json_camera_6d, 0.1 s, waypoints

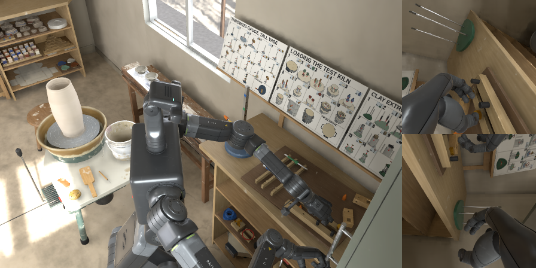R 417 497 1246, 48 88 -2, 86 -46 22, 36, tips 15 21 124, 23 72 126, 6 72 125, -10 40 66, -21 39 59. L 487 341 1443, 32 43 84, -72 -46 51, 27, tips 15 -26 125, 24 -68 125, 6 -67 126, -10 -40 66, -21 -39 60. Base. Camera 1315, 0 -74 -67
{"right": {"position": [0.417, 0.497, 1.246], "rotation": [-0.186, 0.122, 0.975, 0.860, -0.460, 0.221], "gripper": 0.036, "thumb": [0.015, 0.021, 0.124], "index": [0.023, 0.072, 0.126], "middle": [0.006, 0.072, 0.125], "ring": [-0.010, 0.040, 0.066], "little": [-0.021, 0.039, 0.059]}, "left": {"position": [0.487, 0.341, 1.443], "rotation": [-0.613, 0.773, -0.164, -0.722, -0.464, 0.513], "gripper": 0.027, "thumb": [0.015, -0.026, 0.125], "index": [0.024, -0.068, 0.125], "middle": [0.006, -0.067, 0.126], "ring": [-0.010, -0.040, 0.066], "little": [-0.021, -0.039, 0.060]}, "base": [0.000, 0.000, 0.000]}

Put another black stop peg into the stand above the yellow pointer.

{"right": {"position": [0.417, 0.497, 1.246], "rotation": [-0.191, 0.121, 0.974, 0.857, -0.463, 0.225], "gripper": 0.035, "thumb": [0.015, 0.022, 0.124], "index": [0.023, 0.072, 0.126], "middle": [0.006, 0.072, 0.124], "ring": [-0.010, 0.040, 0.066], "little": [-0.021, 0.039, 0.059]}, "left": {"position": [0.487, 0.341, 1.444], "rotation": [-0.610, 0.775, -0.166, -0.723, -0.459, 0.516], "gripper": 0.027, "thumb": [0.015, -0.026, 0.125], "index": [0.024, -0.068, 0.125], "middle": [0.006, -0.067, 0.126], "ring": [-0.010, -0.039, 0.064], "little": [-0.022, -0.040, 0.058]}, "base": [0.000, 0.000, -0.001]}
